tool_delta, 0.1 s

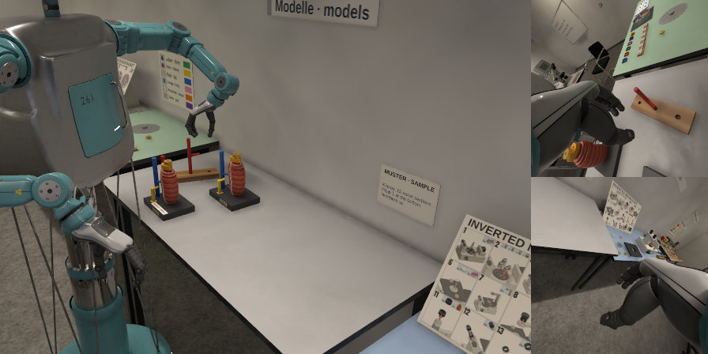R -301 574 777, 1 100 0, 97 -1 -24, 65, tips 15 7 125, 21 87 126, 4 87 125. L -232 539 1601, 1 100 0, 99 -1 -17, 40, tips 15 -20 124, 21 -74 125, 4 -75 125. Base. Camera 750, 0 41 91, 100 0 0

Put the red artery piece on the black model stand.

R500500500500500500499t500501500i500499500m500500500 L516477500501500481500t500500500i500501500m500500500 B500500500
